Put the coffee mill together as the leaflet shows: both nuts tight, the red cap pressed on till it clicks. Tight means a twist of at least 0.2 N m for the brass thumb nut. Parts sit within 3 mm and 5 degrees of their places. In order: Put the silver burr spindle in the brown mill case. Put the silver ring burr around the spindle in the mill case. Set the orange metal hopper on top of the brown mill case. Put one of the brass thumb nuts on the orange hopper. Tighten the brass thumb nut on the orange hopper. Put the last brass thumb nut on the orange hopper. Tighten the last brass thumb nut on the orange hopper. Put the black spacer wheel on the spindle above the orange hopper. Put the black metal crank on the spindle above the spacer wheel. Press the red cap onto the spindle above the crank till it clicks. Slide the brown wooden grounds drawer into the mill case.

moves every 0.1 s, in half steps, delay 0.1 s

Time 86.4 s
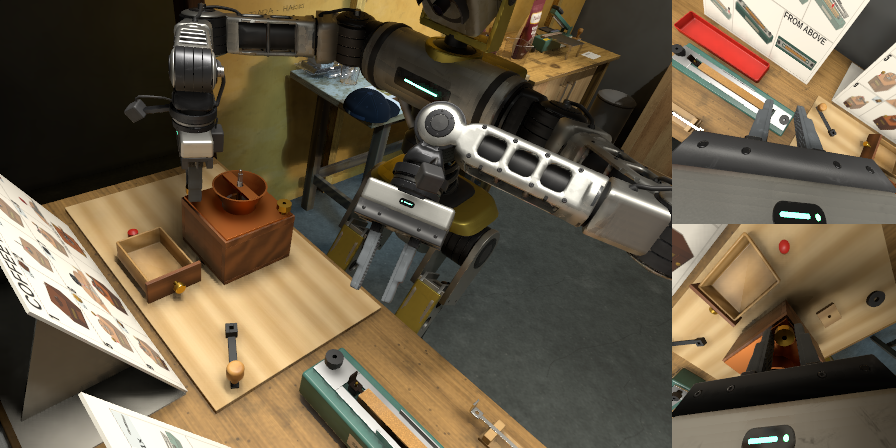C537 R458630429500600500459500591030e447585499 L527607359472574439409500542030e607571361

R500500500500390500500e499490503
R500500500500390500500
R498500501500390500500
R500500500501390502500
R500500500501390502500
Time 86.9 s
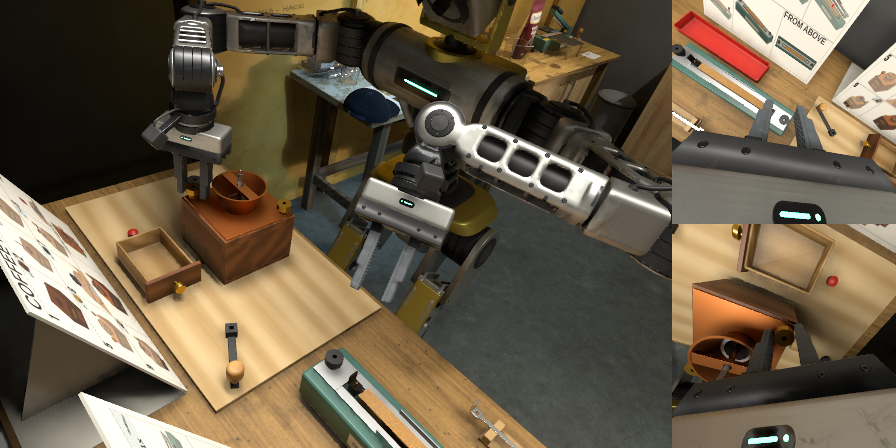C537 R458630429500600500401500512030e447584500 L527607359472574439409500542030e607571361

R500500500500388500500
R500500500500390500500
R500500500500390500500
R500500500500390500500
R500500500500390500500
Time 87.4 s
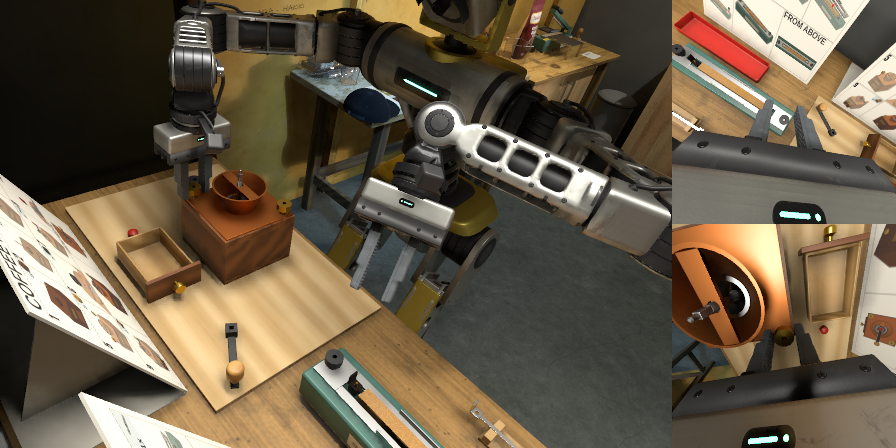C537 R458630429500600500438500422030e447584500 L527607359472574439409500542030e607571361

R500500500501390502500
R500500500501390502500
R500500500502390499500
R500500500502390499500
R500500500500390500500
